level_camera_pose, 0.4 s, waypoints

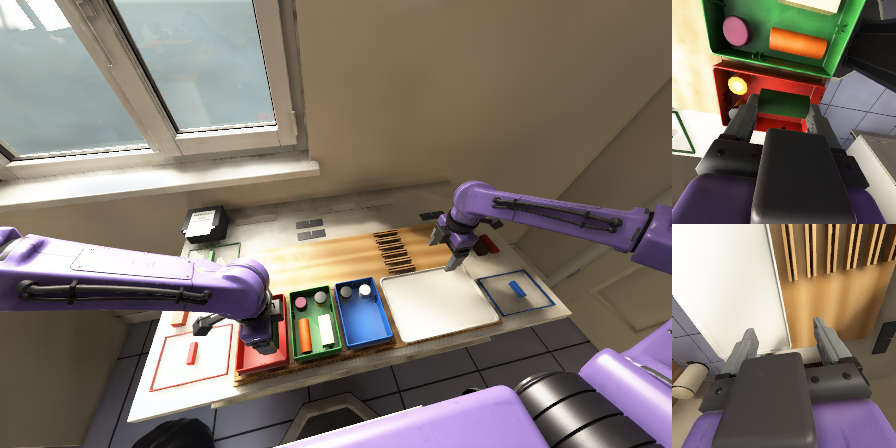R 305 530 378, 1 100 1, -20 -1 98, 80. L -152 535 170, 0 100 0, 21 0 -98, 69. Base. Camera 636, 0 73 68, 100 0 0
R576633344501600501480499598080 L462634292500600500521500402069 B500500500

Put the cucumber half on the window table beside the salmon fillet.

R543631326500600500479500598080 L437627303500600500522500402064
